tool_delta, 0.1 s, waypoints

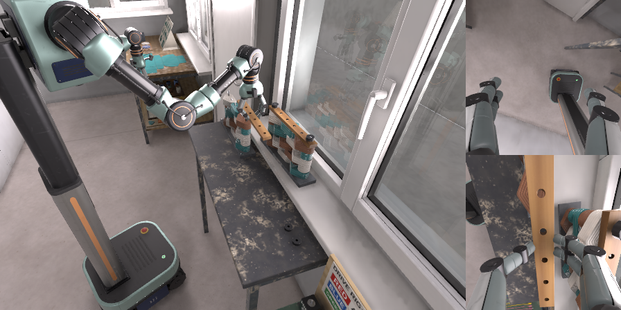R 75 555 945, 9 100 3, 95 -9 30, 26, tips 0 -21 145, 12 22 146, -12 22 146. L -477 607 1378, 0 100 0, 65 0 -76, 126, tips 0 75 145, 12 -74 147, -12 -74 147. Base. Camera 782, 0 62 78, 100 0 0

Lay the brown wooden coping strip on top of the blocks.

R525504499501500501485t500524489i500480492m500479492 L500500500500500500500 B500500500
